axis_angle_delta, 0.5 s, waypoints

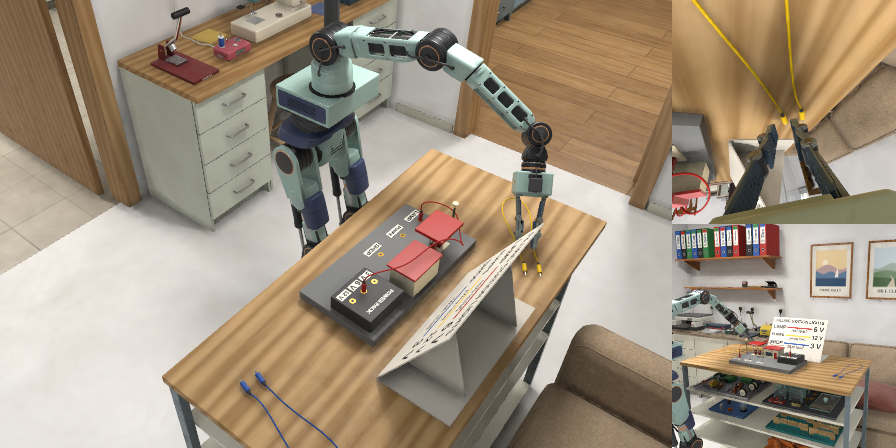R 788 -115 63, 33 -54 -77, 85 52 0, 25. Base. Camera 1137 -1396 1201, -46 59 -66, 79 62 1

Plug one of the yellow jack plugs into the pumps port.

position: 1.6 -2.6 -3.7; rotation: -0.84 -0.52 -0.11 10.3
base: 0.0 0.0 0.0
